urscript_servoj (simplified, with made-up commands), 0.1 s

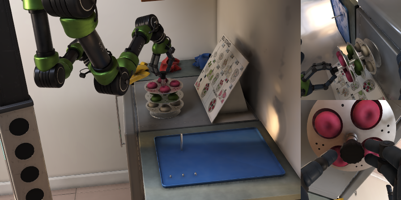R joints -40 23 92 -18 -79 -155, 539 123 1048, 0 0 -100, -98 -21 0, 37, tips 0 -28 145, 12 27 146, -12 27 147. L joints 52 -9 107 34 -106 -136, 345 299 985, 18 -92 -35, 30 39 -87, 126, tips 0 75 145, 12 -74 147, -12 -74 147. Torso joints 747. Base. Camera -230 -1378 1704, 38 82 -42, 89 -45 -7
right: servoj([-0.6990, 0.4037, 1.6109, -0.3056, -1.3857, -2.6991])
right: rq_move(179)
right: set_thumb([0.000, -0.028, 0.145])
right: set_index([0.012, 0.027, 0.146])
right: set_middle([-0.012, 0.027, 0.147])
left: servoj([0.9010, -0.1505, 1.8691, 0.5970, -1.8440, -2.3784])
left: rq_move(0)
left: set_thumb([0.000, 0.075, 0.145])
left: set_index([0.012, -0.074, 0.147])
left: set_middle([-0.012, -0.074, 0.147])
set_torso([0.747])
set_base([0.000, 0.000, 0.0000])

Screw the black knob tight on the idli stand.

right: servoj([-0.6984, 0.4030, 1.6117, -0.3049, -1.3848, -2.6985])
right: rq_move(183)
right: set_thumb([0.000, -0.026, 0.145])
right: set_index([0.012, 0.025, 0.146])
right: set_middle([-0.012, 0.023, 0.146])
set_base([0.000, 0.000, 0.0001])
